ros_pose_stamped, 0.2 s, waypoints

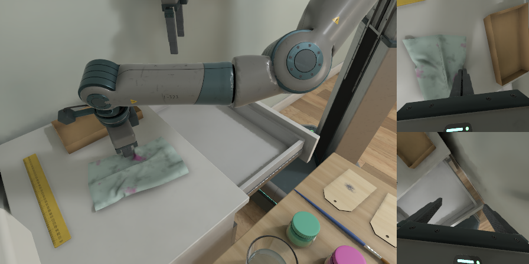R 599 64 910, 0 0 -100, 0 -100 0, 128. L 680 471 787, 15 -24 -96, 53 -80 28, 2. Camera 425 882 1268, 10 -71 -69, -99 -11 -4
right_pose: {position: {x: 0.5992, y: 0.0638, z: 0.9104}, orientation: {x: 1.000, y: 0.000, z: -0.001, w: 0.001}}
right_gripper: {position: 0.1280}
left_pose: {position: {x: 0.6802, y: 0.4713, z: 0.7867}, orientation: {x: 0.947, y: 0.287, z: 0.037, w: 0.137}}
left_gripper: {position: 0.0017}

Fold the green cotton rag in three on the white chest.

right_pose: {position: {x: 0.5991, y: 0.0638, z: 0.9103}, orientation: {x: 1.000, y: 0.000, z: -0.001, w: 0.001}}
left_pose: {position: {x: 0.6876, y: 0.4613, z: 0.7814}, orientation: {x: 0.956, y: 0.290, z: 0.008, w: 0.038}}
left_gripper: {position: 0.0000}
